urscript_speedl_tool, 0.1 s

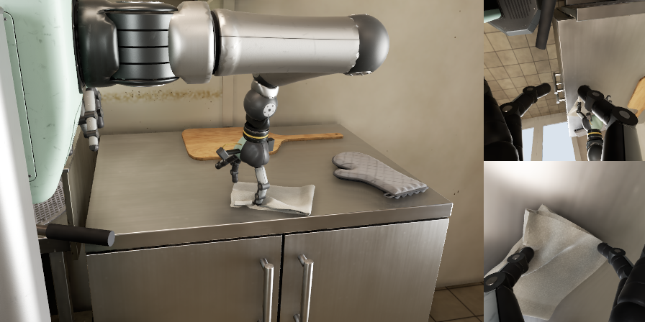R 23 491 1060, -11 98 16, -55 -20 81, 87, tips 0 -51 145, 23 103 129, 0 53 147, -23 103 129. L -275 272 852, 18 97 17, -7 -16 99, 36, tips 0 28 145, 23 -102 130, 0 -26 147, -23 -103 129. Camera 521, 1 37 93, 100 -2 0

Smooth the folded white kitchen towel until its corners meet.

speedl(in_tool([-0.034, -0.003, 0.003, 0.03, -0.11, 0.61]), a=5) # right
rq_move(80) # right
set_thumb([0.000, 0.000, 0.000]) # right
set_index([0.000, 0.000, 0.000]) # right
set_middle([0.000, 0.000, 0.000]) # right
set_ring([0.000, 0.000, 0.000]) # right
speedl(in_tool([0.000, 0.000, 0.000, 0.00, 0.00, 0.00]), a=5) # left
rq_move(182) # left
set_thumb([0.000, 0.000, 0.000]) # left
set_index([0.000, 0.000, 0.000]) # left
set_middle([0.000, 0.000, 0.000]) # left
set_ring([0.000, 0.000, 0.000]) # left
